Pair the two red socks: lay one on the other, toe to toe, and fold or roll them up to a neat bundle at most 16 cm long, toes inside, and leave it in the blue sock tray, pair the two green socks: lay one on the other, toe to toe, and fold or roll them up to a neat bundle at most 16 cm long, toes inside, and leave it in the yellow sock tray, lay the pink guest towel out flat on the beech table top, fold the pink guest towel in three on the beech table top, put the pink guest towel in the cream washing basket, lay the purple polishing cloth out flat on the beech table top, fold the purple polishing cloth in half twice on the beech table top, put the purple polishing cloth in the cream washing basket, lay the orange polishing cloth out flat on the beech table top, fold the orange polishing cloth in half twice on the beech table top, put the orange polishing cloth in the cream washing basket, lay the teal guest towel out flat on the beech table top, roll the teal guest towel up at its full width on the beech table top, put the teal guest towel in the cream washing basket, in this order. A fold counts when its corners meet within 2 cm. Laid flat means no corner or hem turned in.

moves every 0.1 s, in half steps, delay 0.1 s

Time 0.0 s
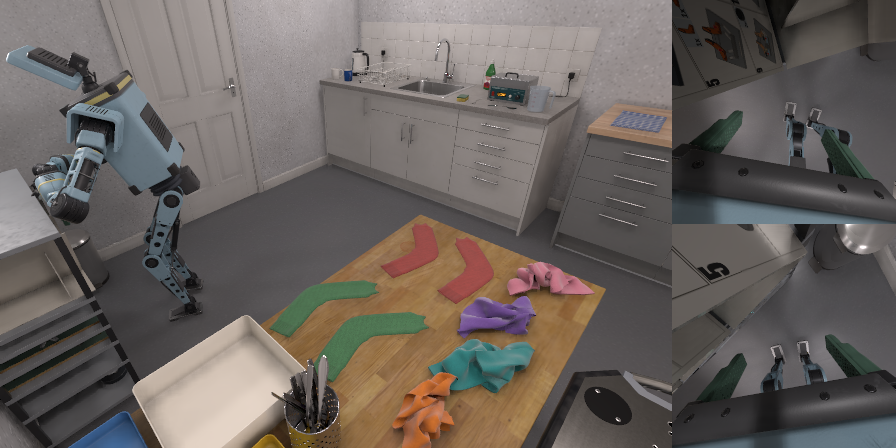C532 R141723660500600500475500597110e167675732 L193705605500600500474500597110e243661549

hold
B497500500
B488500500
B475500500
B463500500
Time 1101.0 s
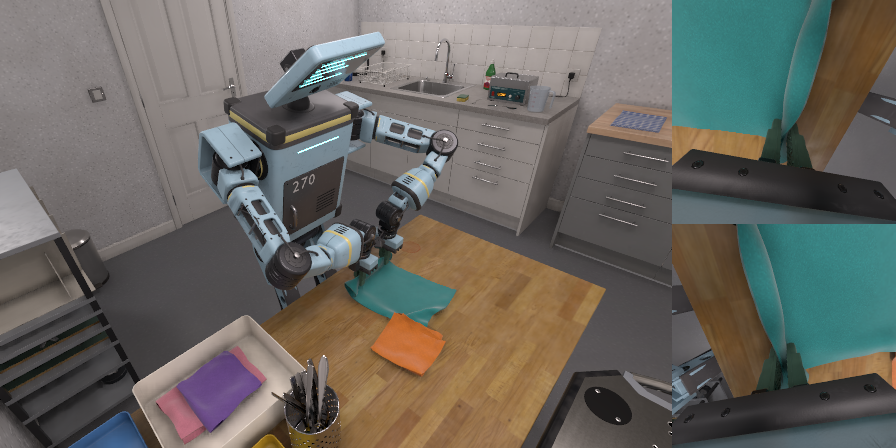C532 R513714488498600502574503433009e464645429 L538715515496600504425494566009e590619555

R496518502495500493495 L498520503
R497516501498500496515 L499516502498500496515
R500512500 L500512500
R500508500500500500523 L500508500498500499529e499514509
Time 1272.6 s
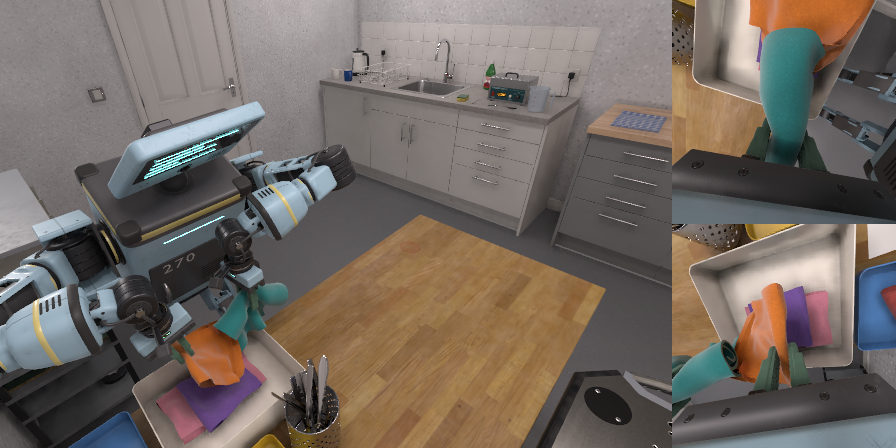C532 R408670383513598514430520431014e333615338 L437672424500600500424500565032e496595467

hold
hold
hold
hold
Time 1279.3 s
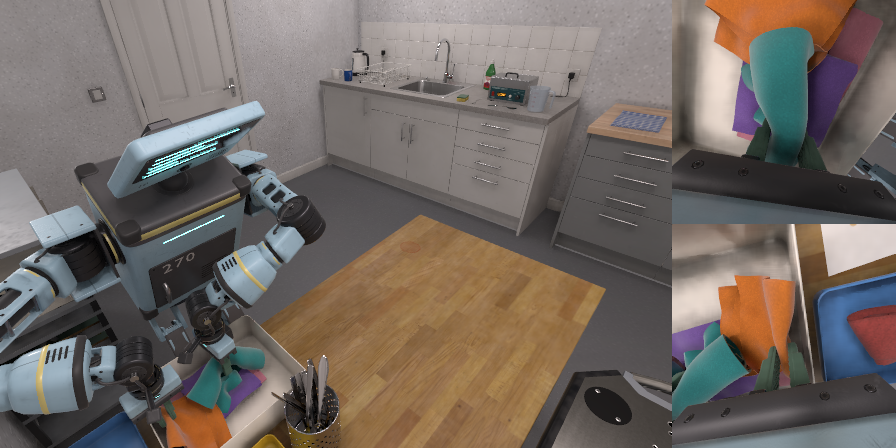C532 R394702366501600501429501429013e324628339 L418705400500600500423500564032e475617439

hold
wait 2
R501494498 L503490499496500495500
R502488497 L506480497492500493500
R502486497501500498500 L506476497493500492500
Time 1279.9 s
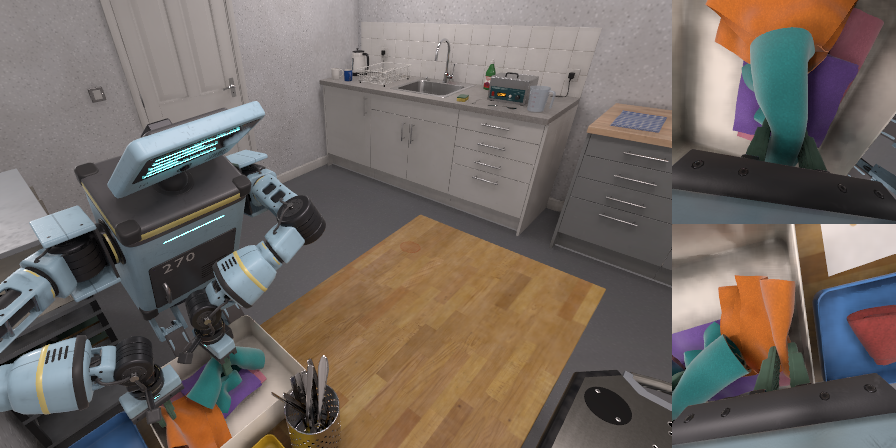C532 R395702365501600501429501429013e324628339 L418705400501600499423502564032e475616439

R503486499 L509476496493500492500
R503486499 L507476495492500491500
R504486498 L507476495492500491500
R502486497501500498500 L506476497493500492500
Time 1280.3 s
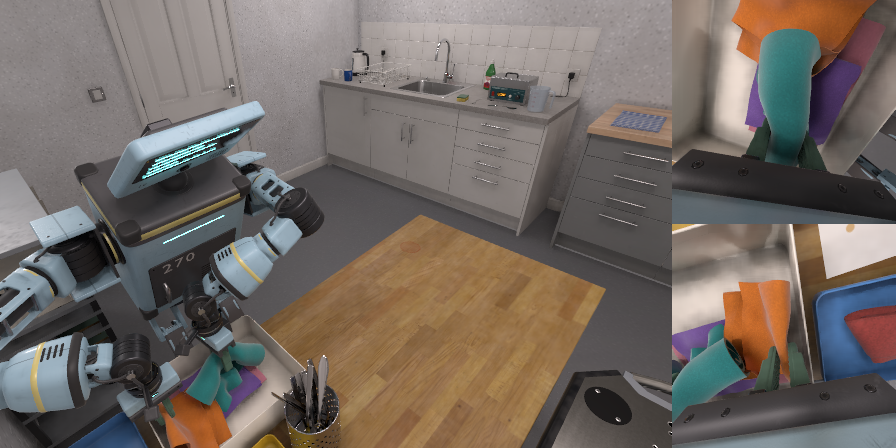C532 R395699365502600501429502429013e323627339 L420699399508599493423510564032e474611440

R501488498 L509476496493500492500
R503490499 L514482492491500488500
R505492499 L517488487488500484500
R506494497 L518490485487500483500
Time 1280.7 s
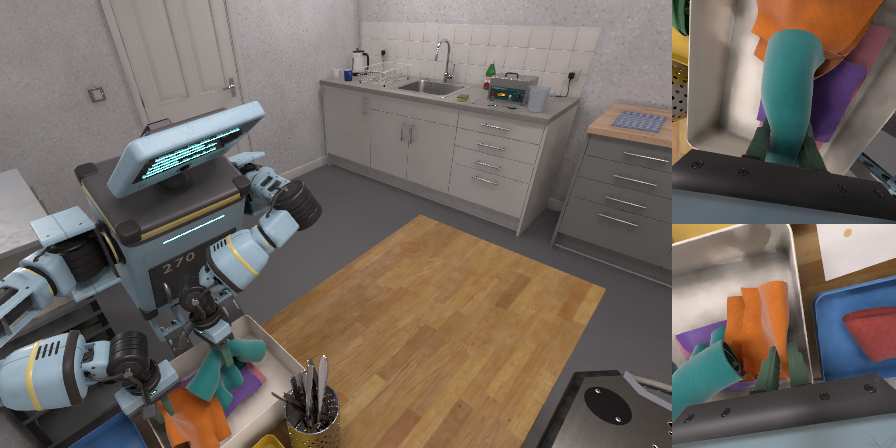C532 R396696364503600502429503429013e322626339 L422695398515598488425520563032e473606440

R506496494503500499500 L518490485486500485500
R506496494 L519492488486500485500
R506494494501500498500 L519490488487500483500
R505492496 L518490485487500483500e496508495
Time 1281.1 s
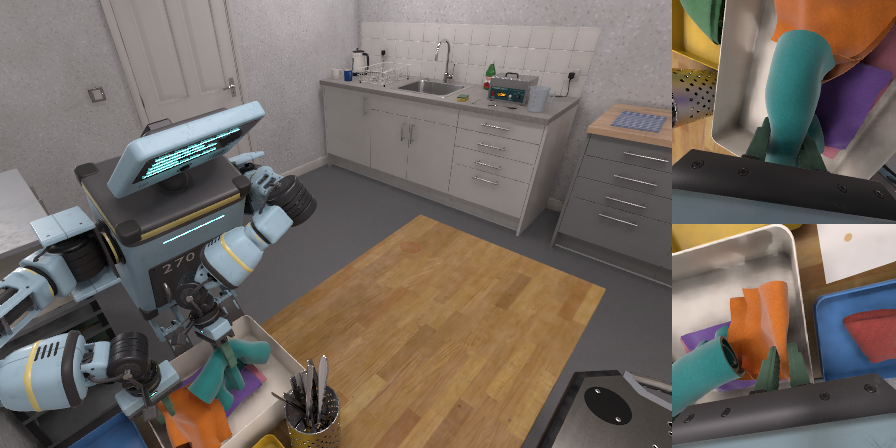C532 R397695363503600503429504430013e323626339 L426693395526594478428535560032e470602439

R505494496 L517490487488500484500e505520496
L511494493492500491500
hold
hold
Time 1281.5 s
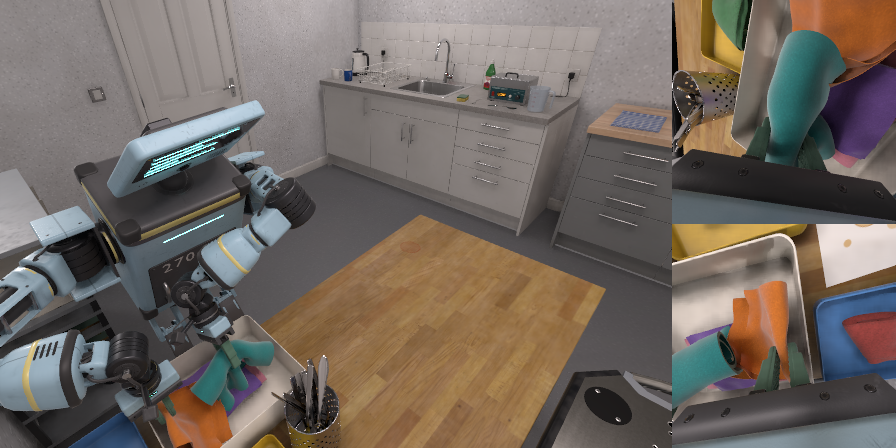C532 R398694363503600503429505429013e323625339 L430691392536588470432547557032e469604439

R500498500
hold
hold
hold
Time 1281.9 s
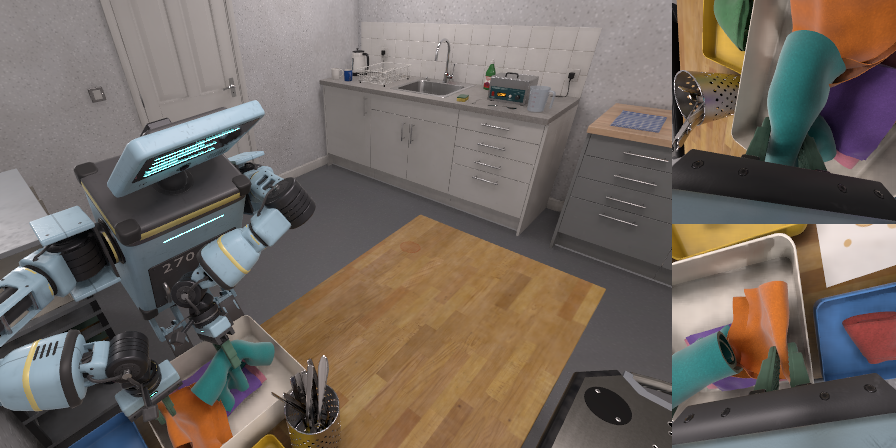C532 R398694363503600503429505429013e323625339 L429691392536588470432547556032e469604439

hold
hold
R501494498 L502492497500502500500
R503486495 L506484494500506500500
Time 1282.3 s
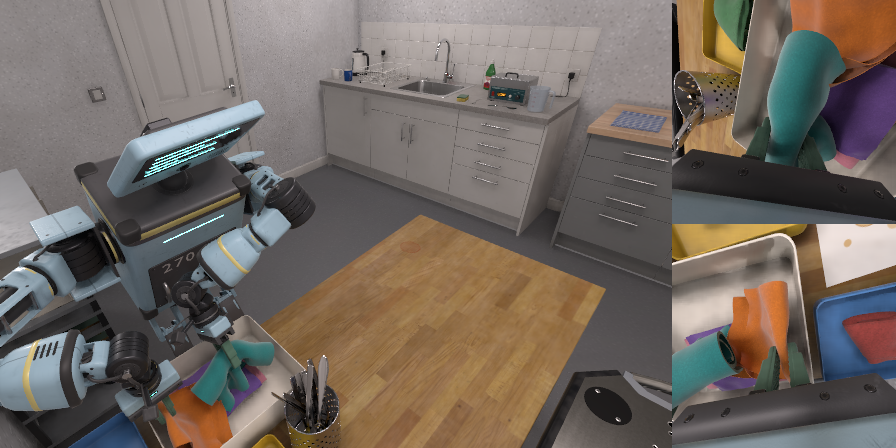C532 R398694363503600503429505429013e323625339 L429691392536588470432547557032e469604439

R506480494501500498500 L508476493500508500500
R506478494 L508472493500510500500
R506474494 L509470489500512500500
R507472492 L508468486500512500500
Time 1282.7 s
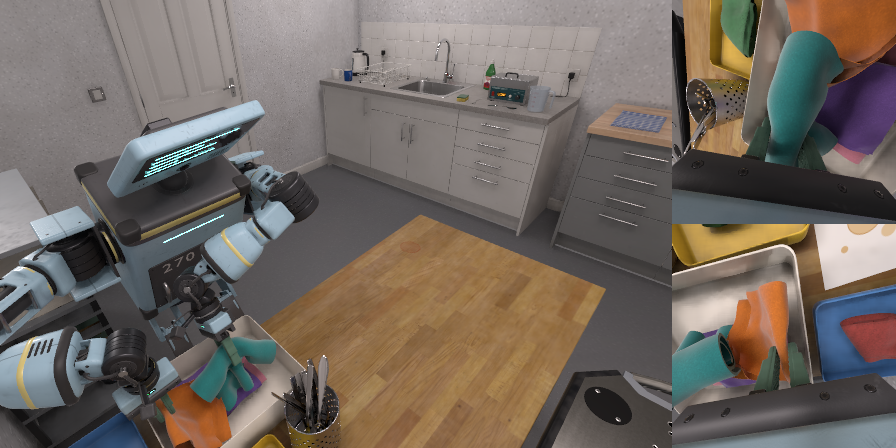C532 R399690361504600504429506429013e323624339 L431686390534588467436547561032e471601441

R507472495 L507470488500510500500
R506474494503500499500 L509472489500510500500
R503478495 L506476490500510500500
R503482495 L505480491500508500500
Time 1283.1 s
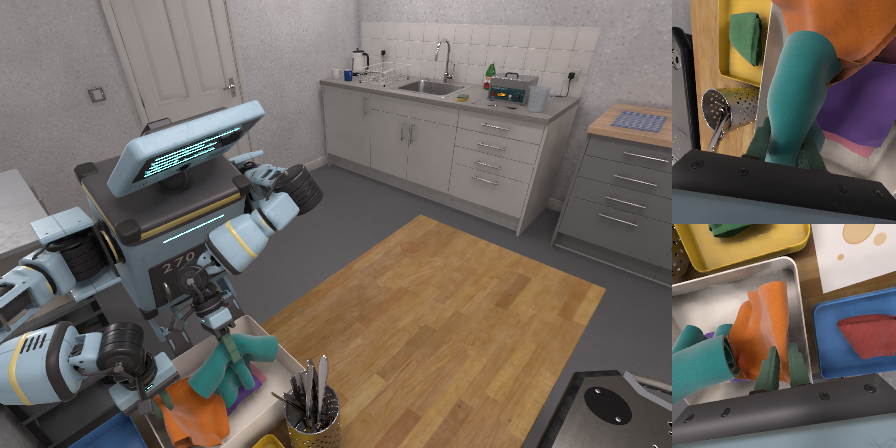C532 R400684360505600505429507429013e323622339 L433679388531588465441547566032e474598444

hold
hold
R500500500 L500500500
hold
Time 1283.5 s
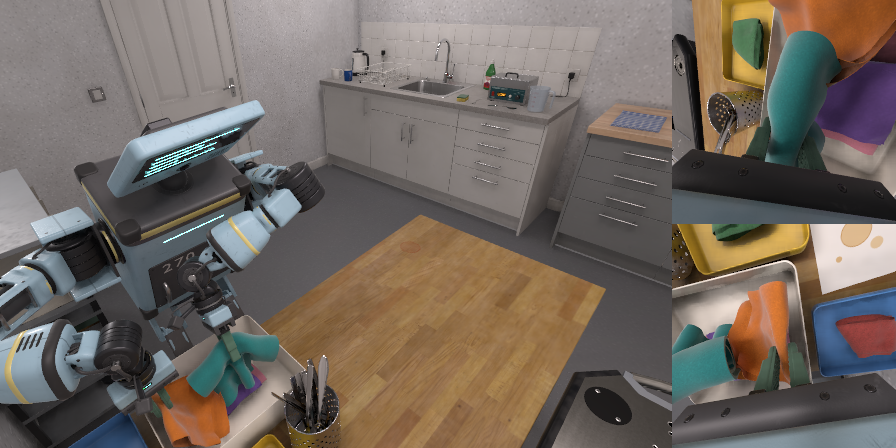C532 R401682360504600505429507430013e323621339 L433677387530588464443547567032e475597445

hold
hold
hold
hold
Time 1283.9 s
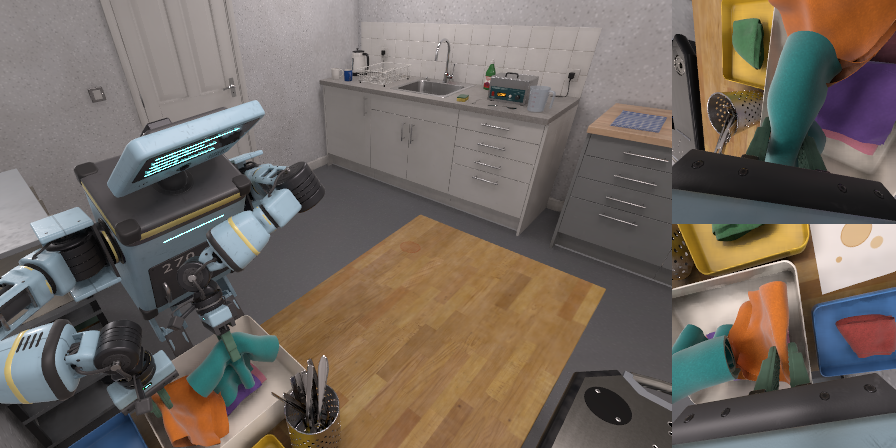C532 R401682360504600505429507429013e323621339 L433677387530588464443547567032e475597445

hold
hold
hold
hold
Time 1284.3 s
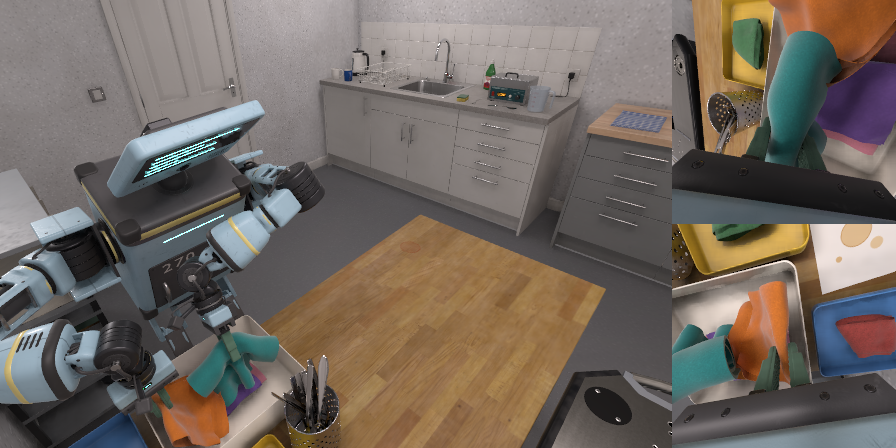C532 R401682360504600505429507429013e323621339 L433677387530588464443547567032e475597445

hold
hold
hold
hold
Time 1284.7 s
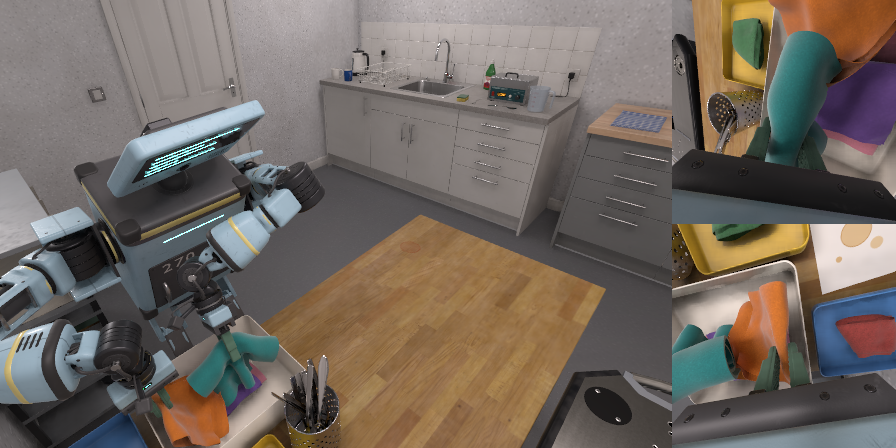C532 R401682360504600505429507429013e323621339 L433677387530588464443547567032e475597445

hold
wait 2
R501504498 L501506498
R503508499 L501512498
R504512498 L499518497
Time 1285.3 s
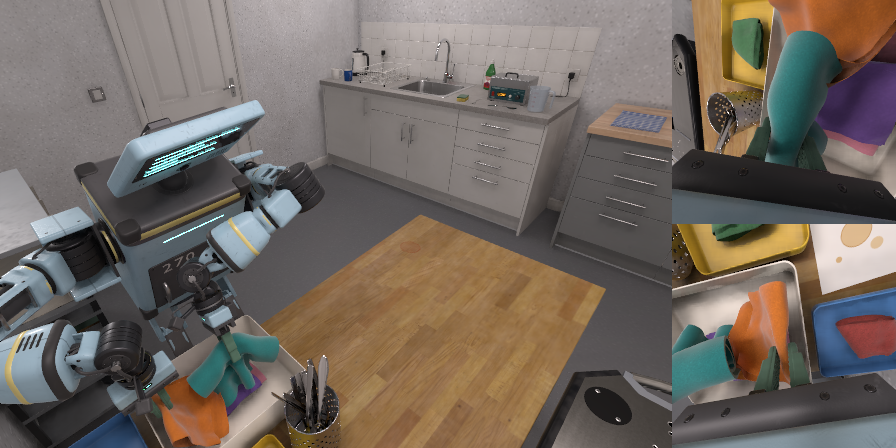C532 R401682359504600505429507430013e323621339 L433678387530588464443547567032e475597445

R504514498 L499520497
R501514498 L500522500
R501512498 L500522500
R501512498 L500520500
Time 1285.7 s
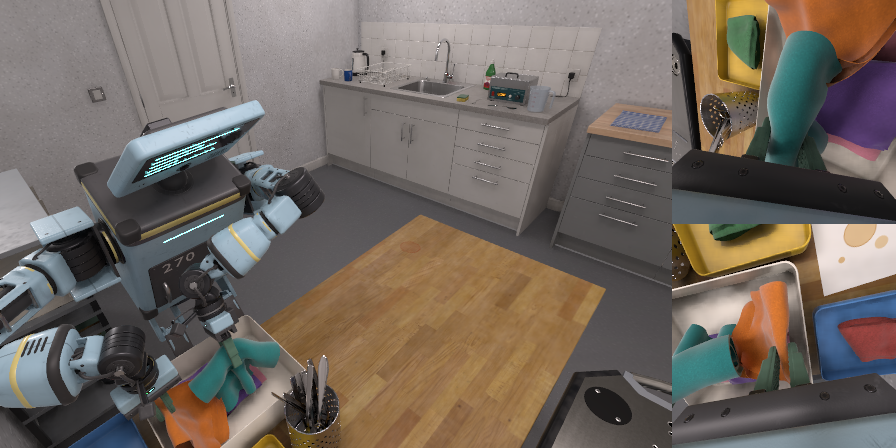C532 R401685359504600505429507429013e324622339 L433682386530588464443547567032e475600443

R500510500 L500518500
R496508502 L495514504
R494506506498500499500e497494501 L490510510
R492506509497500501500 L483508518502498501500e488500493
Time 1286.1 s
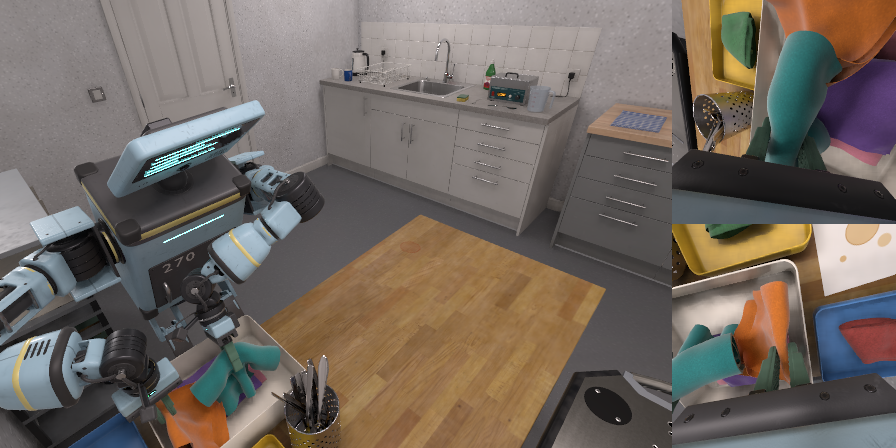C532 R401687359504600505429507429013e324623339 L433686387530588464443547567032e475602442

R491504511 L480508523502496501500
R489504512 L480508523502496501500
R487506511 L481510521502496501500
R489508512499500502500 L484512521502496501500
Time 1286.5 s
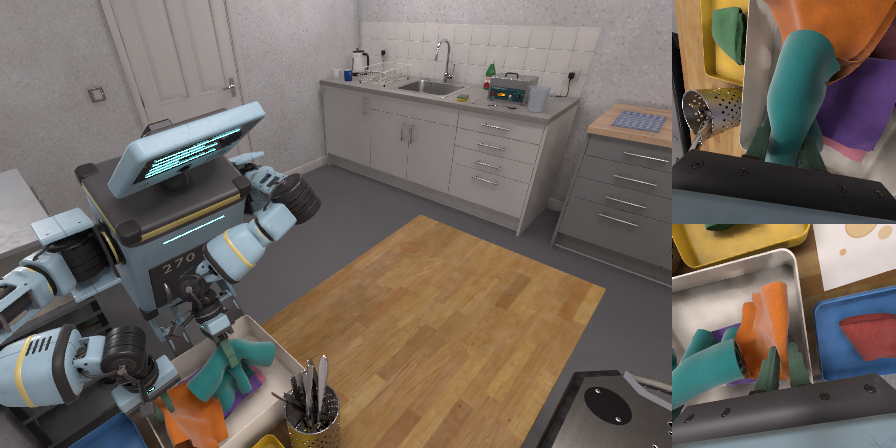C532 R399689362504600504429505429013e323623339 L429688391531589466441546566032e473603441

R490508510 L485512519502496504500
R490506510 L486512517502496504500
R490506510 L484510516503496502500
R490506510 L484510516505498503500
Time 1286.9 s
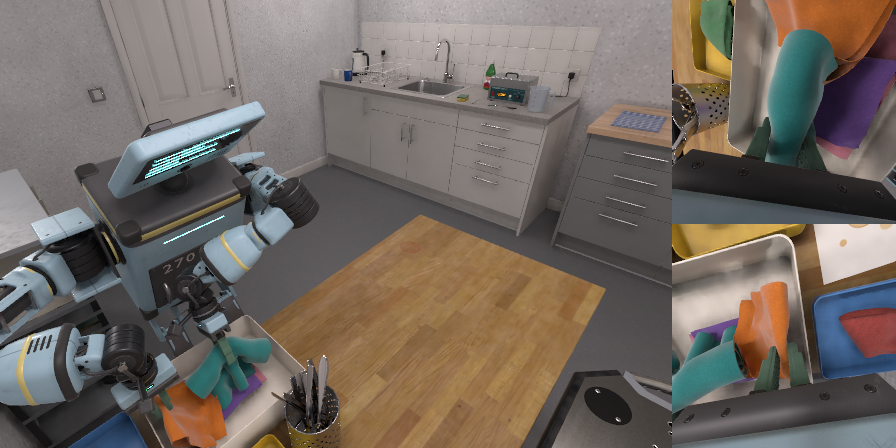C532 R397690364503600503429505429013e322623339 L425691395530590468438544565032e471605440

R490506510 L488508514504498505500
R492506509 L490508513504498505500
R493506508 L490508513502498504500
R493504505 L490508513503498502500e495500497
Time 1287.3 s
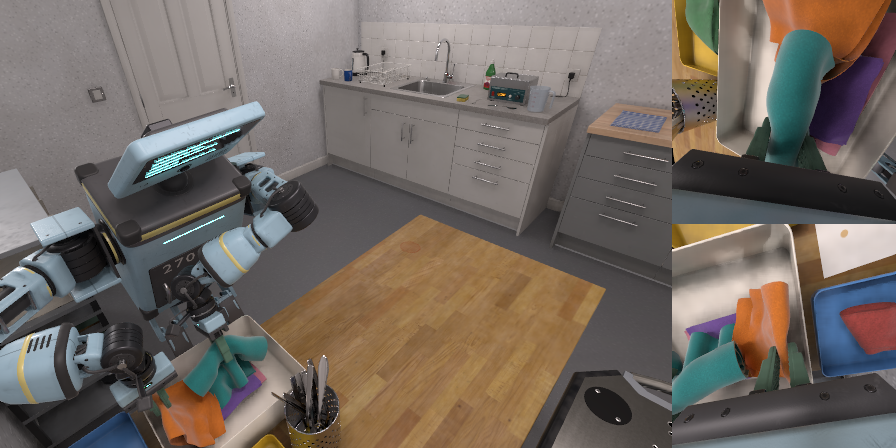C532 R395691366503600503429505429013e320624340 L423693398528592472436540566032e471606439

R493502505 L492508509503498502500
L494504506
R499502502
hold
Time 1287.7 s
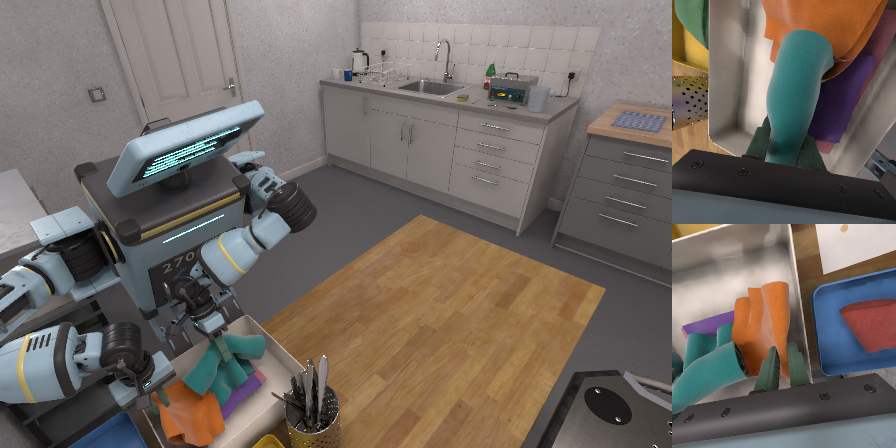C532 R393692367503600503429505429013e319624340 L421694400527593473434538565032e470607438

hold
hold
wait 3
R502502501 L501504503502500504500
R502506501 L500508507504498505500
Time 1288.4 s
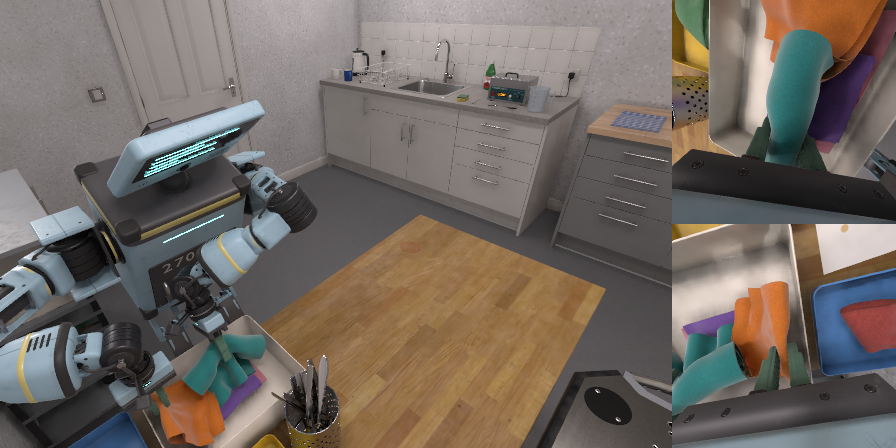C532 R393692367503600503429505429013e320624340 L421694400527593473435538565032e470607438

R502508501 L502510508506498506500
R501508503 L502512508506500506500
R501510503 L502514508506500506500
R502512501499500502500 L500514507508498507500
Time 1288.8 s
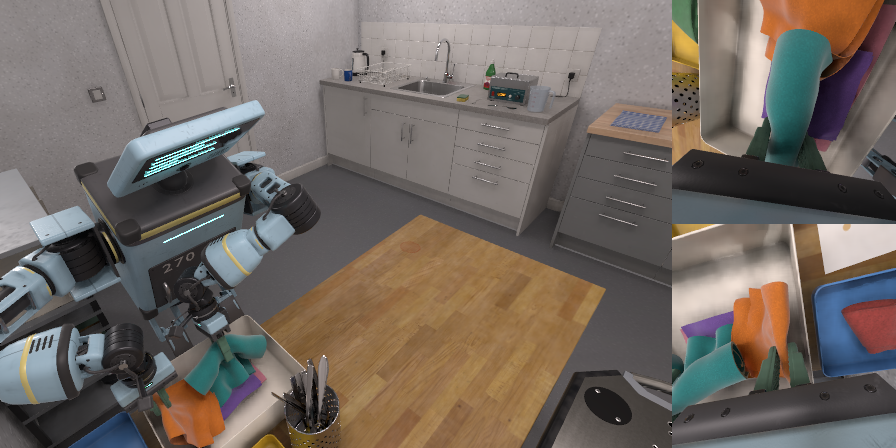C532 R394693367503600503429505429013e320625340 L422696402523595477433533566032e472609439

R502514501 L499516506507498508500
R502516501499500502500 L497518505507498508500
R500516500497500501500 L498520503508498509500
R498516499 L496518502509498508500
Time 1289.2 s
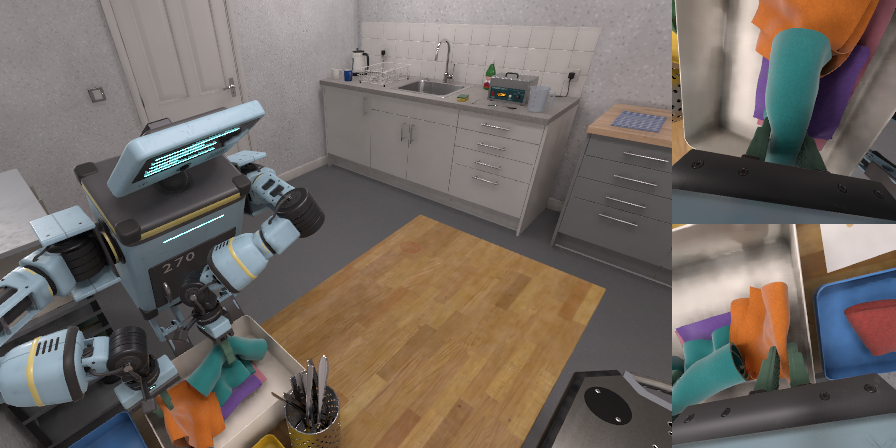C532 R394696367502600503429503429013e322626340 L421700403518597482430525567032e475612440

R500516500499500502500 L496520502508498507500
R501516498499500502500 L495522501507498508500
R501516498 L496522500508498509500
R501516498499500502500 L497520498508500509500
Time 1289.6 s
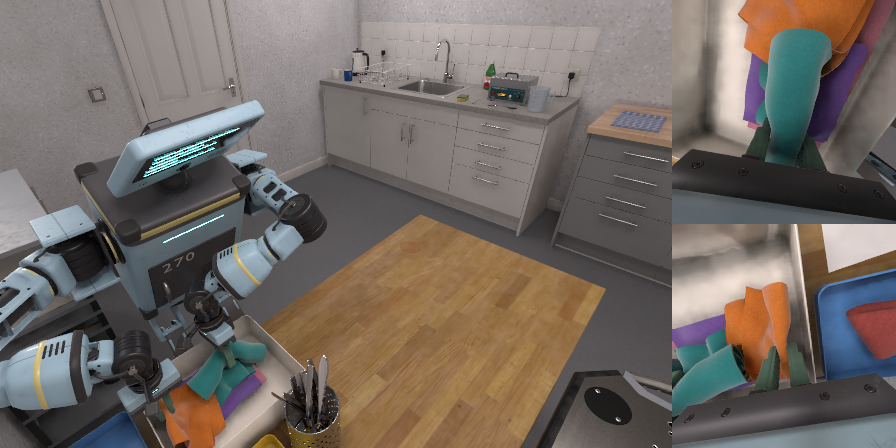C532 R394699367501600501429502429013e323627339 L421703404513598488428518567032e476617440

R501514498 L495518497507500508500
R498514499497500501500 L496520495508500507500
R498514499 L496520495508500507500
R498514499 L494518494506500506500e498512496
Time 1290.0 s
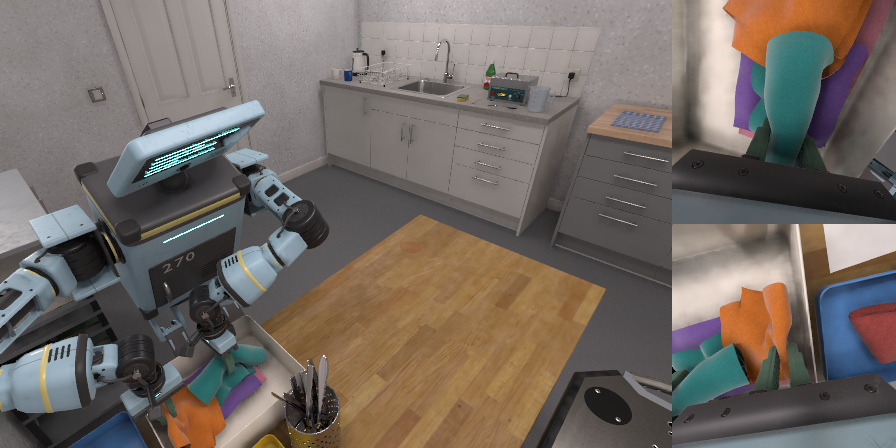C532 R394703367500600501429501429013e324629339 L420708403507600494427509568032e477622441

R499512497e505500499 L494516494504500505500
R499512497499500502500 L494514494504500505500
R501508498 L495512497
R500510500 L498514496502500504500
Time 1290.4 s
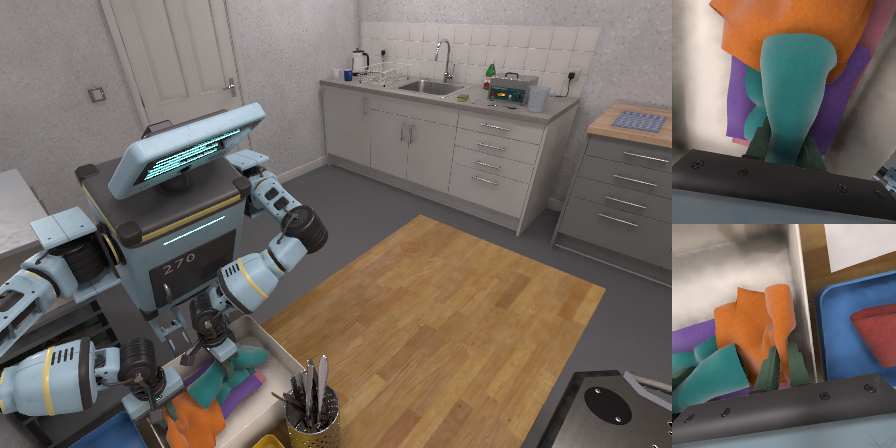C532 R394706366500600500429500429013e325629339 L418712402503600498427504568032e476625440

R500510500 L496514495
R500508500 L496510495501500503500
R500504500 L497506498
hold
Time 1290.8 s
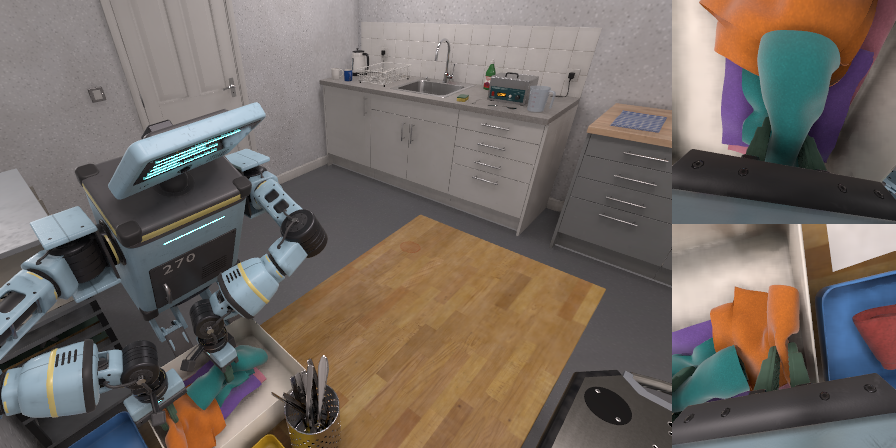C532 R394708366500600500429499429013e326630339 L417715401500600500427500568032e476627440

hold
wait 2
R498496499
R496492500
R494486499
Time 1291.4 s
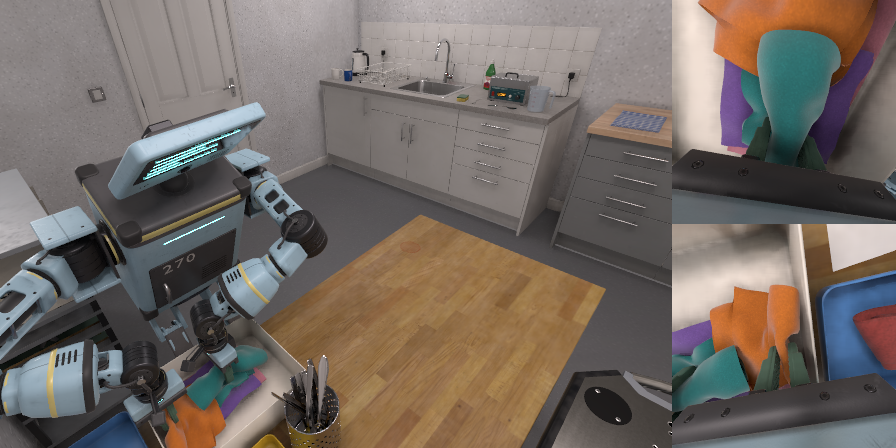C532 R394708366500600500429499429013e326630339 L417715401500600500427500568032e476627440

R494486499
R496486500
R496490500
hold
